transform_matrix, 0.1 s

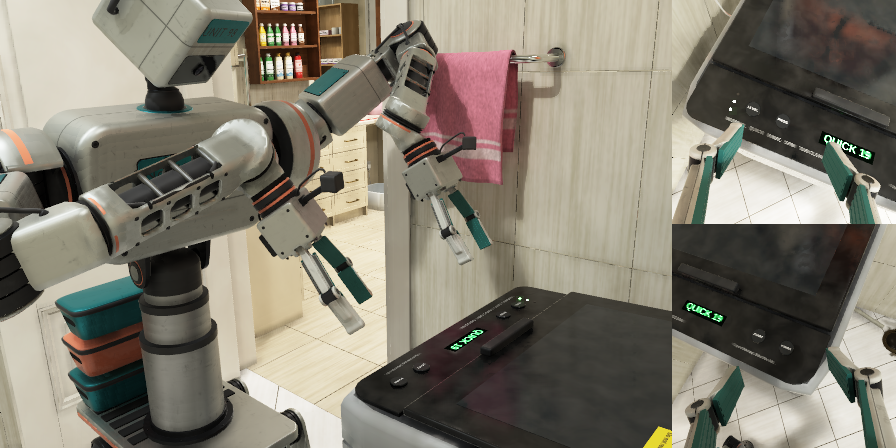R 562 -9 981, 46 32 -83, 58 -82 0, 90. L 551 315 982, 53 10 -84, 19 -98 1, 87. Camera 1097 -577 1325, -68 68 -27, 71 70 -4
right matrix: 0.677 0.576 0.458 0.562 0.477 -0.817 0.323 -0.009 0.560 0.000 -0.828 0.981; gripper: 0.090
left matrix: 0.828 0.192 0.526 0.551 0.165 -0.981 0.097 0.315 0.535 0.007 -0.845 0.982; gripper: 0.087

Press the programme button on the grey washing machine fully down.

right matrix: 0.681 0.577 0.451 0.544 0.481 -0.817 0.318 -0.022 0.552 0.000 -0.834 1.005; gripper: 0.123
left matrix: 0.832 0.191 0.520 0.530 0.163 -0.982 0.100 0.310 0.530 0.001 -0.848 1.006; gripper: 0.116
